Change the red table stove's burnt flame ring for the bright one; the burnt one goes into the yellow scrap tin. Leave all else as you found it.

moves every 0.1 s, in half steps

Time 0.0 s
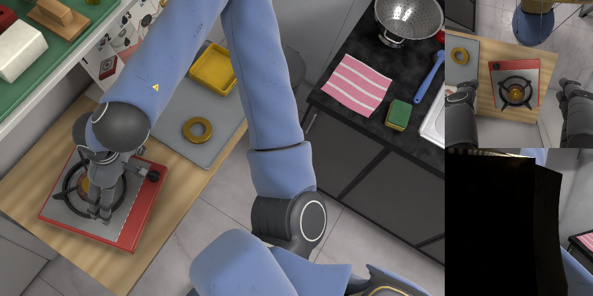C566 R446739331500600500457500410152t500408677i515590678m485590678e507652421

R501498496
B498498500
B494494500
B488489500
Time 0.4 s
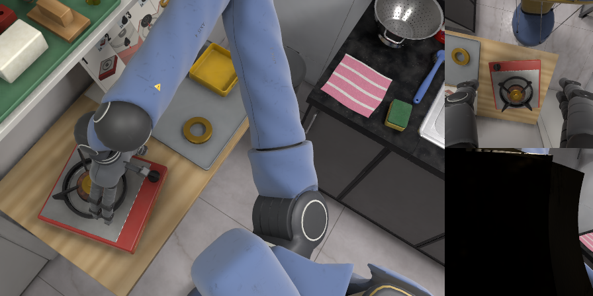C566 R448739331500600500457500410152t500408677i515590678m485590678e509652421

B481483500
B474477500
B469471500
B464466500
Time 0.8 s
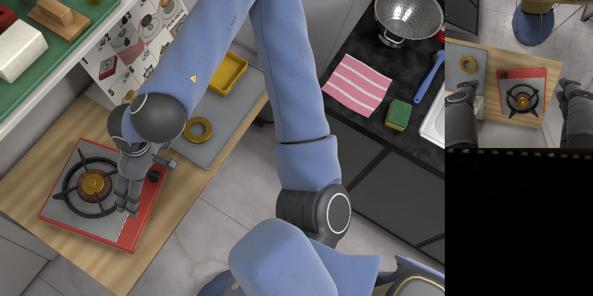C566 R463739336500600500457500410152t500408677i515590678m485590678e522652426

B459462500
B454458501
B451455500
B449453500
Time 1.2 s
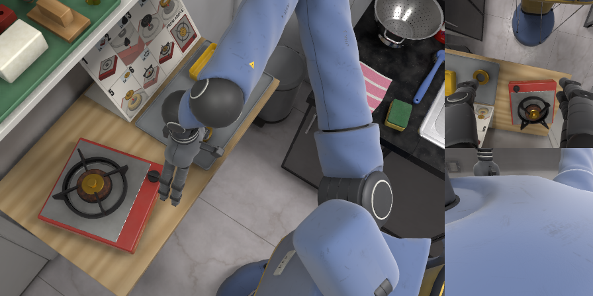C566 R488739344500600500457500410152t500408677i515590678m485590678e545652433

B447451500
B446450500
B445450500
B446451500
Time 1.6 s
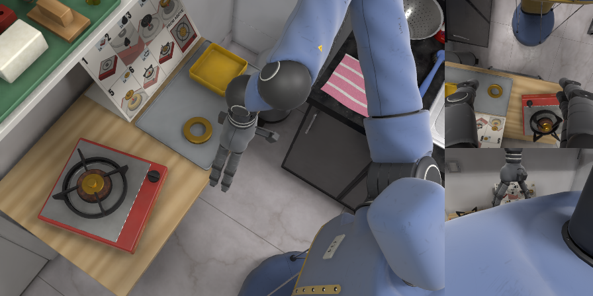C566 R517739353500600500457500410152t500408677i515590678m485590678e574652442

B448452500
B450454500
B453457500
B457460500
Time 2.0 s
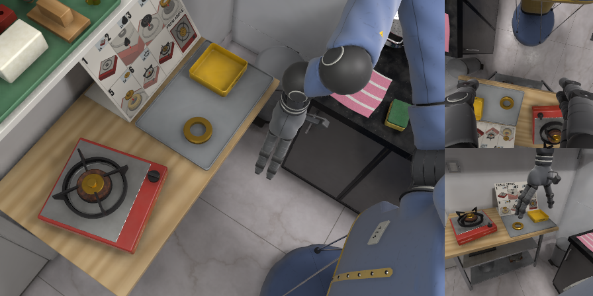C566 R543739361500600500457500410152t500408677i515590678m485590678e601652450

B462465500
B467469500
B472474500
B478480500
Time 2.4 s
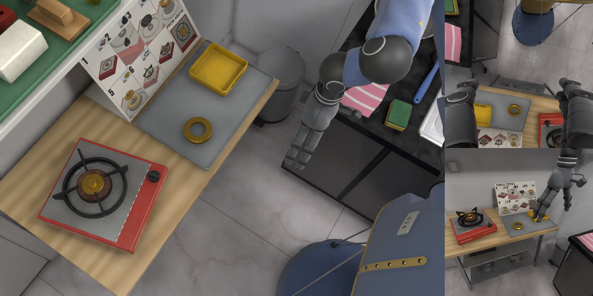C566 R559739366500600500457500410152t500408677i515590678m485590678e619652456

B485486500
B492492500
hold
hold
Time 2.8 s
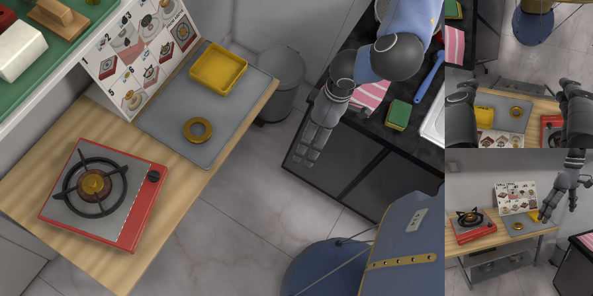C566 R564739368500600500457500410152t500408677i515590678m485590678e624652458

hold
hold
hold
hold
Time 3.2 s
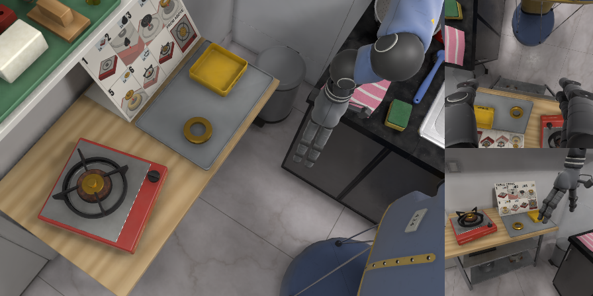C566 R564739368500600500457500410152t500408677i515590678m485590678e625652458

hold
hold
Rt500496498i500504498m500504498
Rt500487492i500513493m500513493
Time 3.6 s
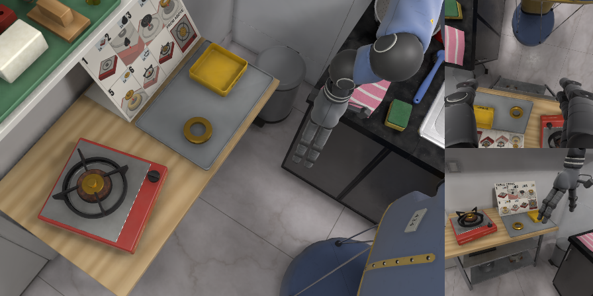C566 R564739368500600500457500410152t500406676i515592677m485592677e625652458

Rt500479485i500522486m500522486
Rt500478482i500522485m500522485
Rt500484487i500517488m500517488
Rt500492493
